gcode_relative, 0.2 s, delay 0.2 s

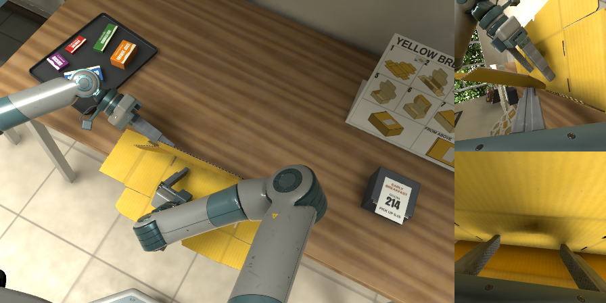R 557 -14 799, 81 -10 -58, 13 99 0, 120. L 581 107 887, -4 -91 -42, 2 41 -91, 0. Base. Camera 165 -174 1861, 43 12 -89, 43 -90 9

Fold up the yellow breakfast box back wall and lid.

T2 G91 G1 X1.2 Y-0.3 Z0.9
